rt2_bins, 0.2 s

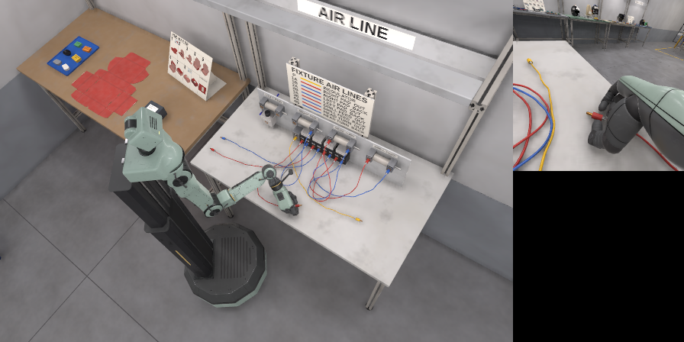R 560 53 0, 44 2 -90, 4 -100 0, 12, tips 22 34 129, 23 79 130, 8 52 89, -13 49 80. Base. Camera 609 -826 1925, -12 50 -86, 99 -2 -15

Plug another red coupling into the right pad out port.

0 128 128 126 128 128 128 229 128 128 128 128 128 128 128 128 128 128 128 128 128 128 128
